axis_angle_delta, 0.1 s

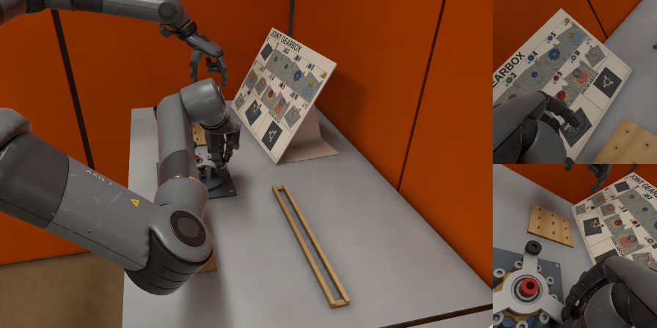R 541 33 73, 0 0 -100, 76 65 0, 14, tips 15 31 123, 25 63 125, 6 60 124, -14 43 57. L 660 320 164, 0 0 -100, -82 58 0, 45, tips 16 -4 124, 27 -88 125, 6 -44 75, -13 -41 67. Base. Camera 172 -708 559, 44 73 -52, 86 -51 0

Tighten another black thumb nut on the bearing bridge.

right position: -0.1 0.1 0.1; rotation: -0.06 -0.04 -1.00 0.4; gripper: 0.2; thumb: 0.0 0.0 0.0; ring: 0.0 -0.1 0.1
left position: 0.0 0.0 0.0; gripper: 4.5; thumb: 0.0 0.0 0.0; index: 0.0 0.0 0.0; middle: 0.0 0.0 0.0; ring: 0.0 0.0 0.0
base: 0.0 0.0 0.0
